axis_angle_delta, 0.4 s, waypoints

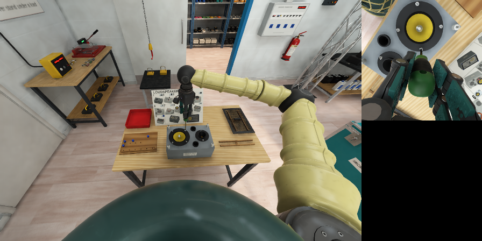R 640 -81 318, -1 -1 -100, 93 37 -1, 31. Base. Head -5 48. Camera 128 -8 819, 67 -6 -74, -9 -100 0

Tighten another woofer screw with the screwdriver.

position: 0.2 0.0 -0.1; rotation: -0.01 -0.01 -1.00 47.7; gripper: 0.0
base: 0.0 0.0 0.0
head: 0.1 0.0
